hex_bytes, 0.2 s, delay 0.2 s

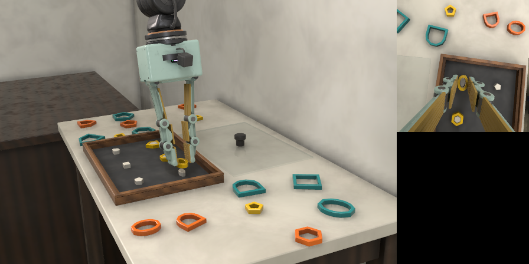R -53 401 1021, 8 98 -18, -92 0 -39, 27. Camera 459, -1 33 94, 100 3 0

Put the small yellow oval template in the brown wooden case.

7F980480A800800801E80
